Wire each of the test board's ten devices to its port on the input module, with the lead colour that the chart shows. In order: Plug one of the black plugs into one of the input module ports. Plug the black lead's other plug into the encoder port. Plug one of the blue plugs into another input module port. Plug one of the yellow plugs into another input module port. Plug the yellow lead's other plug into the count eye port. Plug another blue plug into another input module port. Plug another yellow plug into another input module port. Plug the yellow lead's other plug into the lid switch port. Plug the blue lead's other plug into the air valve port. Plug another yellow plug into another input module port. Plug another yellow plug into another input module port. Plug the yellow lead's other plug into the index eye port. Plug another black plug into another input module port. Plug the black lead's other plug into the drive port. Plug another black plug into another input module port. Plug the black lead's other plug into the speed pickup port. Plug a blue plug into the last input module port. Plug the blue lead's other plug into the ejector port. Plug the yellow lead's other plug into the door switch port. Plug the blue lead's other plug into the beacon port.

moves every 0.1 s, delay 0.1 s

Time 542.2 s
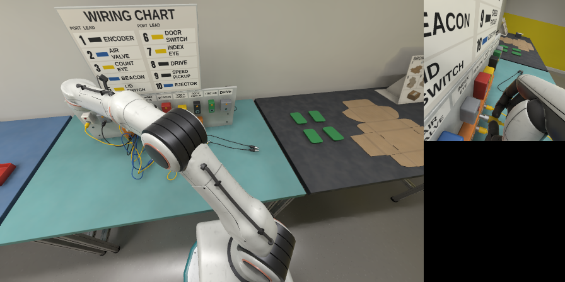C549 R430628388497593538600500508000t524551654i526579656m509564589r485561579l469560572e484558299 E492549

hold
R501499500
R501499500
R501498501
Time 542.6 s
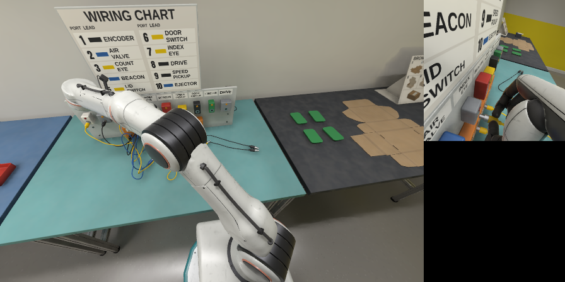C549 R430628389497593538600500508000t524551654i526579656m509564589r485561579l469560572e484558299 E492549

hold
R501499500
R501499500
R501499501
R501499501
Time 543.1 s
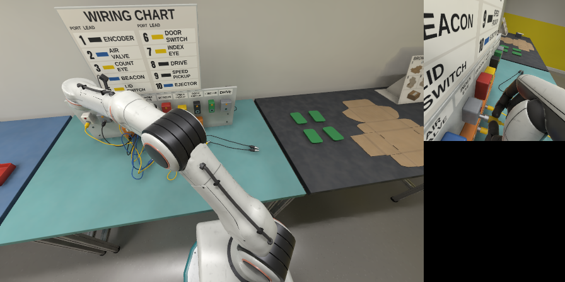C549 R430628389497593538600500508000t524551654i526579656m509564589r485561579l469560572e484559300 E492549

R501499501
hold
hold
R501499500
